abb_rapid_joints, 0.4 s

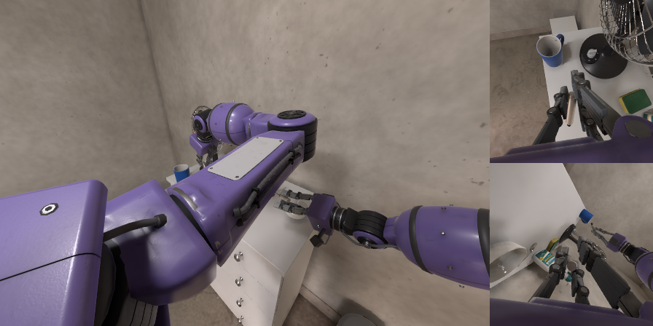R joints 104 36 -108 94 -112 -20 -92, 518 250 149, 6 96 -28, -39 28 88, 13. L joints 109 21 112 94 94 56 -3, 471 663 184, 13 48 -86, 99 -2 14, 13. Torso joints 527. Camera 101 61 547, 65 58 -49, 67 -74 0
T_ROB_R: MoveAbsJ [103.6,35.9,-108.0,94.1,-112.2,-19.6,-91.7], vmax, fine, tool0;
T_ROB_R: g_MoveTo 13.1;
T_ROB_L: MoveAbsJ [109.1,20.8,111.6,93.8,93.8,55.8,-3.5], vmax, fine, tool0;
T_ROB_L: g_MoveTo 13.3;
Set_torso [526.9];

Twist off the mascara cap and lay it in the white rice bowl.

T_ROB_R: MoveAbsJ [96.3,37.6,-101.6,94.6,-93.3,-16.3,-78.8], vmax, fine, tool0;
T_ROB_R: g_MoveTo 6.9;
T_ROB_L: MoveAbsJ [100.2,21.8,111.7,96.4,120.5,40.4,-23.5], vmax, fine, tool0;
T_ROB_L: g_MoveTo 6.9;
